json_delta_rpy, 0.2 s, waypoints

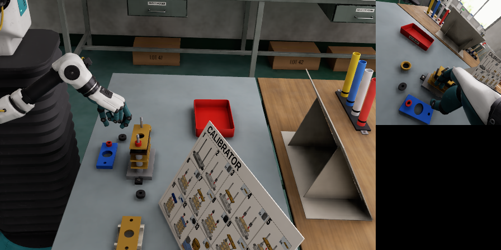R 369 -291 936, 0 0 -100, 99 -10 0, 35, tips 15 22 124, 24 72 125, 6 72 125, -10 40 66, -22 39 60. Base. Camera 498 -1347 1683, 8 81 -58, 100 -8 3

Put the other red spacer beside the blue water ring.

{"arm": {"position": {"x": 20.1, "y": -27.5, "z": 33.7}, "rotation": {"roll": 0.1, "pitch": 0.0, "yaw": 0.0}, "thumb": {"thumb_x": -0.2, "thumb_y": -0.8, "thumb_z": -0.2}, "index": {"index_x": 0.0, "index_y": 0.5, "index_z": 0.1}, "middle": {"middle_x": 0.0, "middle_y": -0.1, "middle_z": 0.0}, "ring": {"ring_x": 0.0, "ring_y": -0.1, "ring_z": -0.1}, "little": {"little_x": 0.2, "little_y": 0.0, "little_z": 0.1}}}
